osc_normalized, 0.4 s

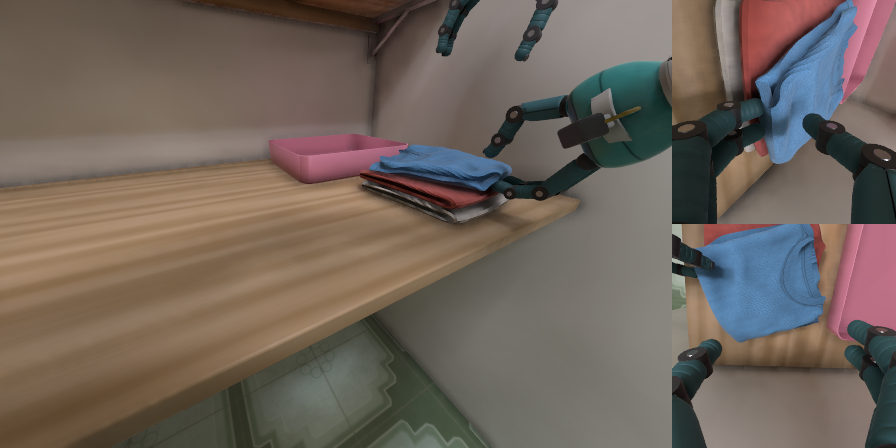R 652 -212 1033, 5 21 -98, 73 66 17, 106, tips 0 -62 146, 12 60 147, -12 61 147. L 516 -217 876, 75 30 -59, 49 35 80, 31, tips 0 25 145, 12 -24 147, -12 -24 146. Base. Head 2 28. Camera 189 3 954, 88 3 -47, 3 -100 0

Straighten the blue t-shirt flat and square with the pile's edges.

[0.000, 0.000, 0.000, 0.000, 0.000, 0.000, -0.68, 0.000, 0.000, 0.000, 0.000, 0.000, 0.000, 0.000, 0.000, 0.000, 0.025, 0.028, 0.024, 0.000, 0.000, 0.000, 0.50, 0.000, 0.000, 0.000, 0.000, 0.000, 0.000, 0.000, 0.000, 0.000, 0.000, 0.000, 0.000, 0.000, 0.000]
